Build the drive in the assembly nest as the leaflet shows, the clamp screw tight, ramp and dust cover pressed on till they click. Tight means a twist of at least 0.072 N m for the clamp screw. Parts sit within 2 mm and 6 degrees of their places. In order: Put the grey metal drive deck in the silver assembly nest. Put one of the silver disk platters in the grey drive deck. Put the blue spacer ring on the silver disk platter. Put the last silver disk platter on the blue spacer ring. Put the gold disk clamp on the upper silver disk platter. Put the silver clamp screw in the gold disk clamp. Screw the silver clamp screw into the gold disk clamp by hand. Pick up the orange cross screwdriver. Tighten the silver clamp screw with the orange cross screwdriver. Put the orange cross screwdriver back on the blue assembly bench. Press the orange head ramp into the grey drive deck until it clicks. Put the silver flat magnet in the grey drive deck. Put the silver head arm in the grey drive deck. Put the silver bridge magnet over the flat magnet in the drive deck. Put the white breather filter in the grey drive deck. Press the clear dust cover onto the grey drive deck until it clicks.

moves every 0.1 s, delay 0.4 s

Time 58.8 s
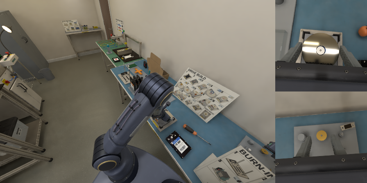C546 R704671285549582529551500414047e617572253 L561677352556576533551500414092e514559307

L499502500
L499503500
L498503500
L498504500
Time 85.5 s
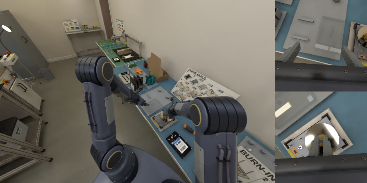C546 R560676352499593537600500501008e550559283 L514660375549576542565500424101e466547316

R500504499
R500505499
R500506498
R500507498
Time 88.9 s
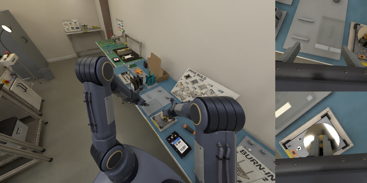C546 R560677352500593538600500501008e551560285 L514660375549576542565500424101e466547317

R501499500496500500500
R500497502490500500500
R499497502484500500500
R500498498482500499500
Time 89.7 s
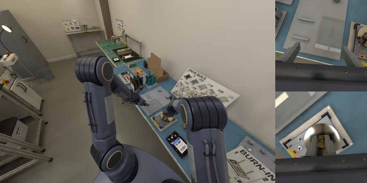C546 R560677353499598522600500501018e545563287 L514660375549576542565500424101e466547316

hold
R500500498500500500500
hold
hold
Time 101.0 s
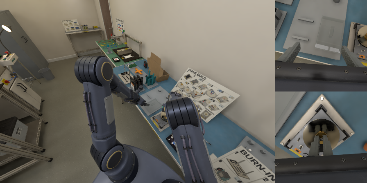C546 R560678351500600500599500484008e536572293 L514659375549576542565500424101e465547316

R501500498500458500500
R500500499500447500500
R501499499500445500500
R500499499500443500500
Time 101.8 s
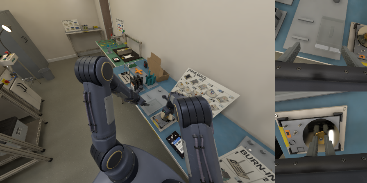C546 R561678351500600500581500559015e543569292 L514659375549576542565500424101e465547316

R500499499500444500500
R500499499500444500500
R501499498500444500500
R501499499500445500500
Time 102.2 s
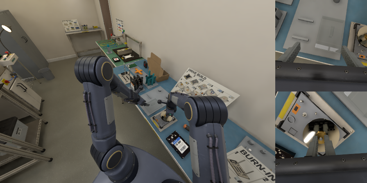C546 R560678350500600500514500599015e552568292 L514659375549576542565500424101e465547316

R500499499500444500500
R500500499500443500500
R500500498500444500500
R500499498500444500500
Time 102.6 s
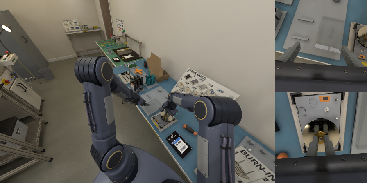C546 R561678350500600500440500580015e560567291 L514659375549576542565500424101e465547316

R500499499500444500500
R500499499500443500500
R500500499499445500500
R500499499500445500500
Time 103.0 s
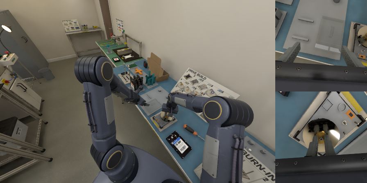C546 R560678350500600500401500513015e569568291 L514659375549576542565500424101e465547316

R500499499500444500500
R501499498500445500500
R500500498500445500500
R500500499500444500500
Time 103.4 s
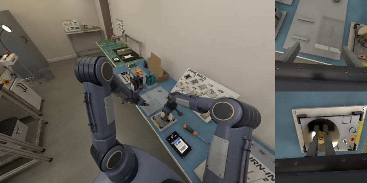C546 R560678350500600500416500446015e576571291 L514659375549576542565500424101e465547316

R500500499500444500500
R500499499500445500500
R500499499500444500500
R500499499500444500500
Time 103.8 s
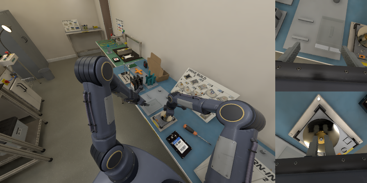C546 R560678350500600500490500401015e583574290 L514659375549576542565500424101e465547316

R500500499500444500500
R500500499500444500500
R500500499500444500500
R500499499500444501500
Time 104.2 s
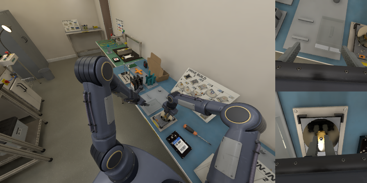C546 R560678350500600500563499423015e589578290 L514659375549576542565500424101e465547316

R500499498500447501500
R500499499500466500500
hold
hold
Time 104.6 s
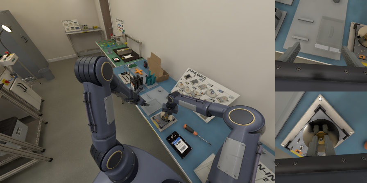C546 R560678351501600500600499491015e594582290 L514659375549576542565500424101e465547316

R500499498500500500485
hold
hold
hold
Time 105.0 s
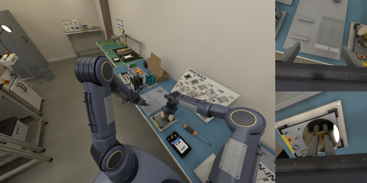C546 R560678351500600500595500531015e597585290 L514659375549576542565500424101e465547316

hold
hold
R501500499501504500500
R501500499501522500500
R500500499500542500500
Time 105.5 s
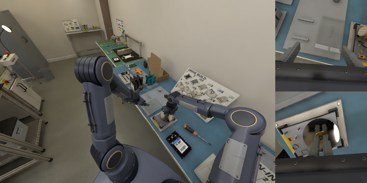C546 R560678350500600500595500531008e597585290 L514659375549576542565500424101e465547316

R500500499500554500500
R500500499500557500500
R501500499500556500500
R501500499500556500500
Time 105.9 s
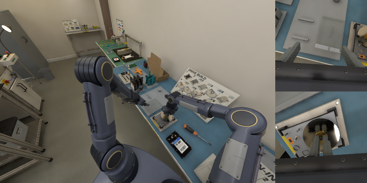C546 R560678350500600500598500520008e596584290 L514659375549576542565500424101e465547316

R501500499500556499500
R501500499500557499500
R501500499500556500500
R501500499500556500500
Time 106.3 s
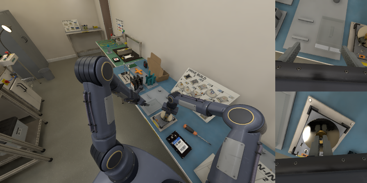C546 R560678350500600500584500446008e592580290 L514659375549576542565500424101e465547316

R501500499500556499500
R501500499500556499500
R501500499500557500500
R501500499500556500500
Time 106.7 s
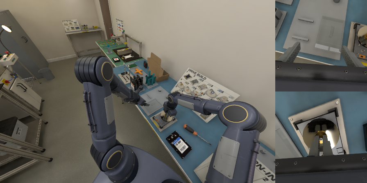C546 R560678350500600500520500402008e586575290 L514659375549576542565500424101e466547316

R501500499500555500500
R501500499500556499500
R501500499500556499500
R501500499500557500500
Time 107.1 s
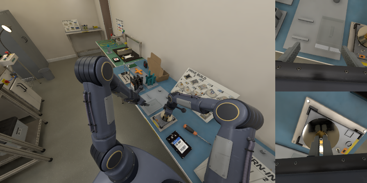C546 R560678350500600500444500417008e579572291 L514659375549576542565500424101e466547316

R500500499500556500500
R500500499500556500500
R500500499500556499500
R500500499500555499500e483499502
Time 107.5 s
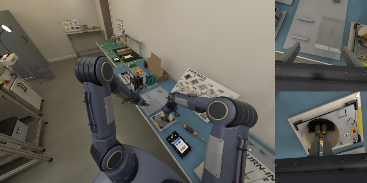C546 R560678350500600500402500482008e572569291 L514659375549576542565500424101e466547316

R500500499500556500500
R500500499501556500500
R500500499501556500500
R500500499500557500500
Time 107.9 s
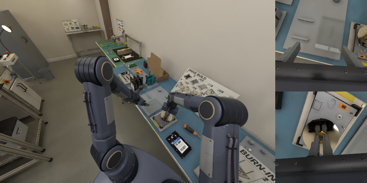C546 R560678350500600500418500558008e563568291 L514659375549576542565500424101e465547316

R500500499500557500500
R500500499500556499500
R500500499500555499500
R500500499500556500500
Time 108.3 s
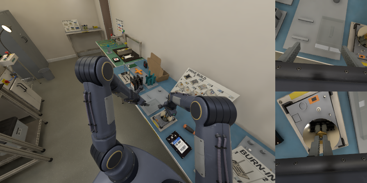C546 R560678350500600500483500599008e556567292 L514660375549576542565500424101e466547316

R501500499501556500500
R501500499501556500500
R501500499500556499500
R501500499500553499500
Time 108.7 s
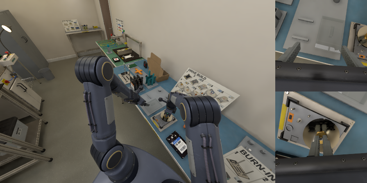C546 R560678350500600500559500581008e547569292 L514660375549576542565500424101e466547316

R501500499500534500500
R501500499501514500500
hold
hold
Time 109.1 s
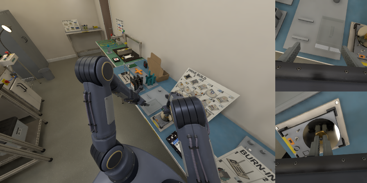C546 R560678350500600500599500515008e538571293 L514660375549576542565500424101e466547316

R501500499500500500514
R501500499500500500507
hold
hold
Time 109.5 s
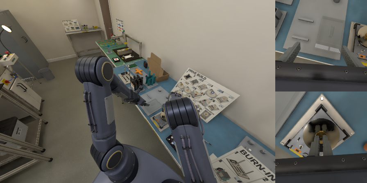C546 R561678350500600500599500484007e535572293 L514660375549576542565500424101e466547316

R500499499500496500500
R499499499500478500500
R500499499500458500500
R501499499500446500500
R501499498500444500500
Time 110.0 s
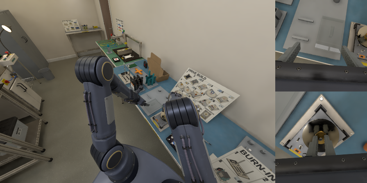C546 R561678350500600500599500484015e535573293 L514660375549576542565500424101e466547316

R500499499500443500500
R500500498500443500500
R500499499500443500500
R500499499500444500500
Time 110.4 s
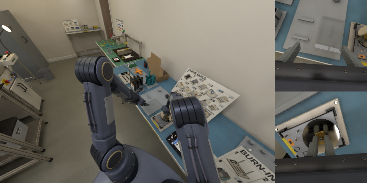C546 R561678351500600500597500522015e540571293 L514660375549576542565500424101e466547316

R500499499500444500500
R501500498500444501500
R501499498500444501500
R500499499500445500500
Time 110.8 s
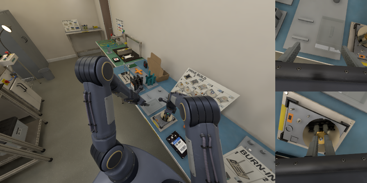C546 R560679350500600500543500590015e549568292 L514660375549576542565500424101e466547316

R499499499500444500500
R500499499500445500500
R501500498500445500500
R500500498500444500500
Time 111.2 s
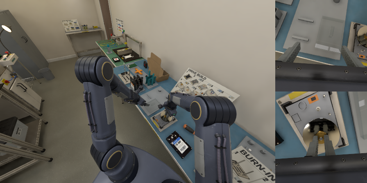C546 R561678350500600500465500594015e558567292 L514660375549576542565500424101e466547316

R500499499500444500500
R500499499500444500500
R500499499500445500500
R500500499500445500500
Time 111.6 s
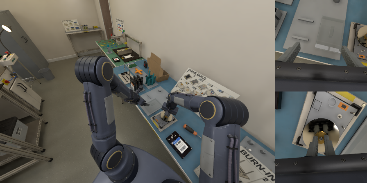C546 R560678350500600500409500541015e566568291 L514660375549576542565500424101e466547316

R501500499500445500500
R501500498500443500500
R500499498500443500500
R499499499500445500500
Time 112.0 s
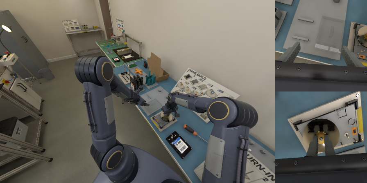C546 R560678350500600500407500463015e574570291 L514660375549576542565500424101e465547316

R500499499500444500500
R500500499500444500500
R500500499500444500500
R500499499500444500500
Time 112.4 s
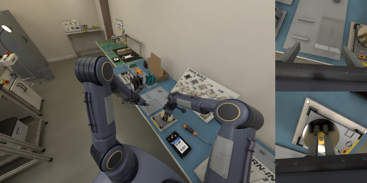C546 R561678350500600500460500408015e581573291 L514660375549576542565500424101e465547316

R500499499500444500500
R500500499500444500500
R500500499500444500500
R500499499500444500500
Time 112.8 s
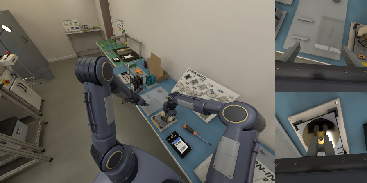C546 R560679350500600500538500407015e588577290 L514660375549576542565500424101e465547316

R500499498500445500500
R500500498500448500500
R500500499500465500500
hold
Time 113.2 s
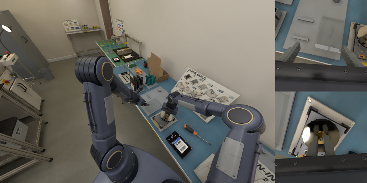C546 R560678351500600500593500463015e593581290 L514660375549576542565500424101e465547316

hold
R500499499500500500486
hold
hold
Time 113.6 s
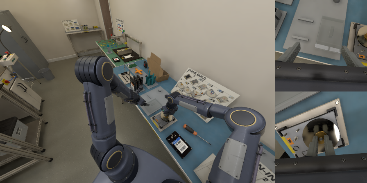C546 R560679350501600500596499529014e596585290 L514660375549576542565500424101e465547316

hold
R501499499500504500500
R501499499500522500500
R501499499500542500500
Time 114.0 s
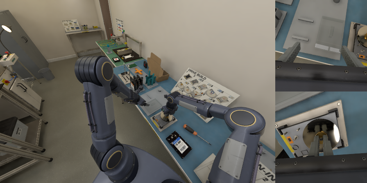C546 R560678350501600500595500531008e597585290 L514660375549576542565500424101e465547316

R501499499501554500500
R501499499501557500500e491491500
R501499499500556500500
R501499499500555500500
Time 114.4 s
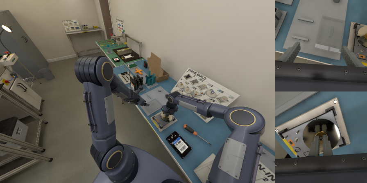C546 R560678350500600500599500512008e596585290 L514660375549576542565500424101e466547316

R501499499500556499500
R501499499500556499500
R500499499500556499500
R500499499500557500500
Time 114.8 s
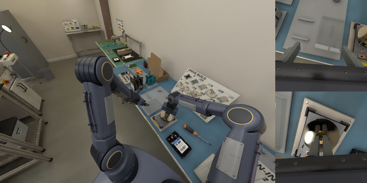C546 R560678350500600500578500438008e592581290 L514659375549576542565500424101e465547316

R500499499500556500500
R501499499500556500500
R501499499500556499500
R501499499500556499500
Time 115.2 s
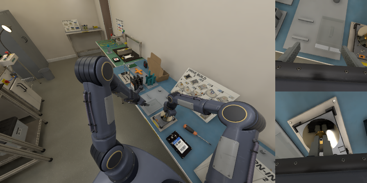C546 R560678350500600500511500401008e586576291 L514659375549576542565500424101e465547316

R501499499500556500500
R501499499500556500500
R501499499500557500500
R501499499500556499500
